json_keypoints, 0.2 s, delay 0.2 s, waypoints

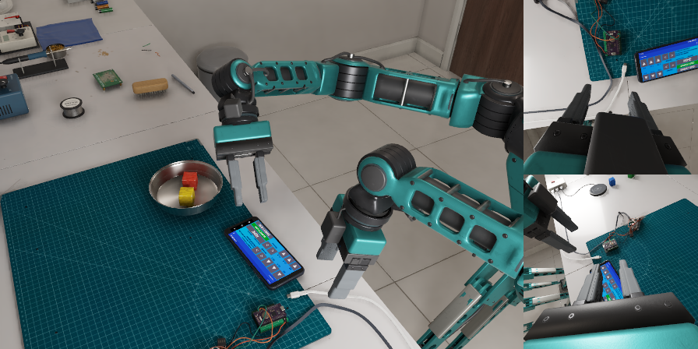R 569 -259 144, 21 74 -64, 96 -28 -1, 31. L 507 -95 91, 25 -9 -96, -32 -95 1, 66. Camera 837 321 726, -34 -69 -64, -89 45 -1
{"right": {"points": [543.7, -347.3, 220.7, 544.9, -251.8, 143.8, 593.6, -266.2, 143.4]}, "left": {"points": [476.6, -83.8, 206.7, 493.3, -135.8, 91.5, 520.5, -53.8, 90.8]}}

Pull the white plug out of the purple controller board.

{"right": {"points": [516.3, -361.9, 249.2, 500.2, -258.9, 168.6, 600.6, -301.1, 168.3]}, "left": {"points": [445.9, -45.3, 243.9, 459.2, -111.2, 129.3, 498.7, -4.3, 129.0]}}
